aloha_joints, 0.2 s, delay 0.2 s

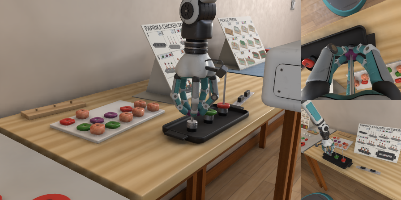R joints 11 28 130 0 22 -27, 440 -71 68, 0 0 -100, 96 28 0, 31, tips 0 -24 147, 22 -7 146, 13 19 146, -14 19 148, -21 -6 146. Torso joints 780. Base. Camera 17 628 334, 61 -74 -29, -77 -63 0
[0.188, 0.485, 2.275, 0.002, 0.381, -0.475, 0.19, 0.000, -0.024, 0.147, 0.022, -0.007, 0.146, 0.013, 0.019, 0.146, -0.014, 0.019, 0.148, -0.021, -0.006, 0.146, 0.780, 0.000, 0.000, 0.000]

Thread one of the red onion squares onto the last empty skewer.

[0.188, 0.493, 2.275, 0.002, 0.370, -0.475, 0.21, 0.000, -0.025, 0.147, 0.023, -0.007, 0.146, 0.013, 0.020, 0.147, -0.015, 0.021, 0.148, -0.022, -0.006, 0.146, 0.780, 0.000, 0.000, 0.000]
